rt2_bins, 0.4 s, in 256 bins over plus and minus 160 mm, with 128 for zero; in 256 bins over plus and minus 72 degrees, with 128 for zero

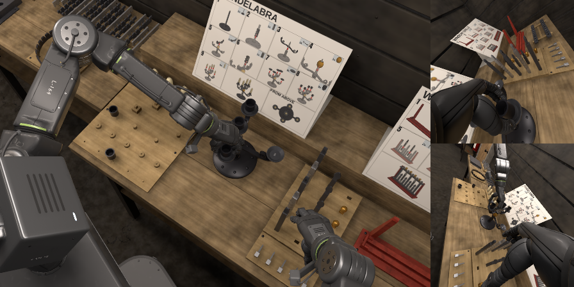R 471 -226 324, 0 0 -100, 44 90 0, 81, tips 13 -10 103, 18 89 104, 3 89 105, -11 90 102, -24 88 86. L 510 88 201, -2 2 -100, -82 58 3, 37, tips 13 -15 105, 20 -64 105, 5 -64 105, -8 -33 53, -18 -33 49. Base. Camera 188 -290 1190, 28 37 -89, 80 -59 1

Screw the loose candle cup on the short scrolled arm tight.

0 128 129 128 128 128 128 0 128 128 128 128 128 128 128 128 128 128 128 128 128 128 128 128 127 128 128 127 213 172 128 124 128 128 133 128 128 132 128 128 127 130 128 128 128 128 128 128
